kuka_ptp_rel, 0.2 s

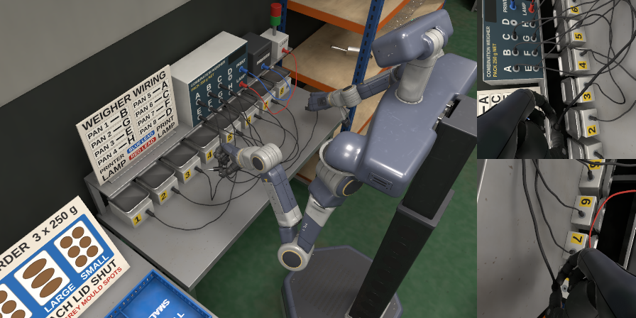R joints 83 79 -130 112 -4 -41 24, 451 -373 73, 41 -64 -65, 74 65 -17, 3, tips 17 34 106, 18 58 108, 7 45 63, -10 42 56, -22 42 51. L joints 64 25 -54 133 24 -89 -51, 450 276 240, 50 49 -72, -69 72 1, 2, tips 18 -35 106, 19 -59 108, 7 -45 62, -10 -43 55, -22 -42 51. Torso joints 589. Base. Camera -145 917 1236, 42 -53 -74, -79 -62 -1

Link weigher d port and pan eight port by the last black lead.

R: PTP_REL {A1 -1.07, A2 3.02, A3 -0.48, A4 -3.08, A5 0.70, A6 7.41, A7 -1.64}
R: GRIP(0.0)
L: PTP_REL {A1 -7.20, A2 10.92, A3 2.33, A4 -0.62, A5 6.73, A6 -4.03, A7 7.63}
L: GRIP(0.0)
L: SET_thumb({thumb_x -0.8, thumb_y 4.7, thumb_z 2.9})
L: SET_index({index_x -0.7, index_y -4.0, index_z 2.1})
